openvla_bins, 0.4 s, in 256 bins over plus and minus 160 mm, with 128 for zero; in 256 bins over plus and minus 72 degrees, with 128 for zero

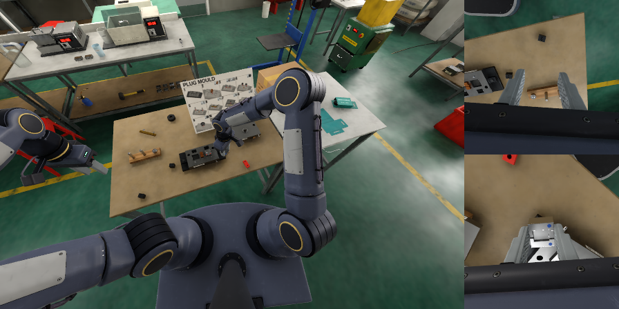R -35 -19 800, 0 50 86, -52 74 -43, 34. L -452 54 510, 0 50 87, -100 3 -2, 46. Base. Camera 786, 0 -50 -86

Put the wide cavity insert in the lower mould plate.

121 128 129 128 126 125 57 127 128 129 128 128 128 106 128 129 128
